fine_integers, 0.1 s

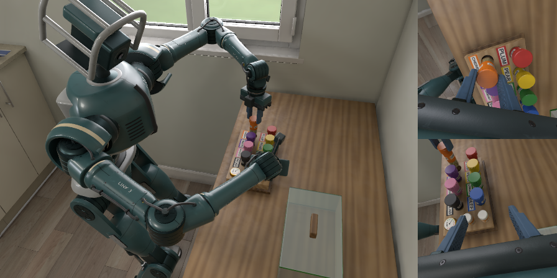R 529 32 948, 0 71 -70, 100 0 0, 72. L 433 279 931, -2 1 -100, 86 -51 -2, 36. Base. Camera 578 -738 1752, -23 71 -67, 96 27 -5
52870,3165,94819,-17552,-17573,-7265,7186,43294,27906,93134,-27135,-15510,172,3553,0,0,0

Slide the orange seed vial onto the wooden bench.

50484,7698,94522,-16840,-16819,-7995,7185,43395,27886,96634,-27127,-15491,195,0,5,1,0
